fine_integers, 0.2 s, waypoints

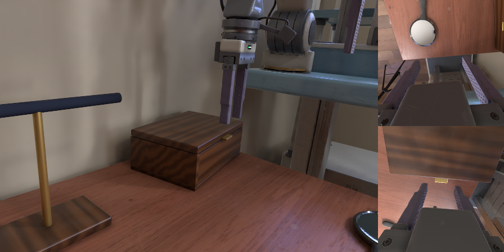R 576 -152 122, 0 0 -100, -98 -20 0, 50. L 542 66 262, 0 0 -100, 0 -100 0, 80. Camera 1026 130 249, -73 -63 -28, -67 74 6
57561,-15246,12240,-24281,19927,-51,5046,54179,6620,26184,31416,0,-2,8000

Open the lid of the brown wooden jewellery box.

57576,-15244,10695,-24295,19901,-42,4546,54174,6618,26197,31416,0,-1,8000
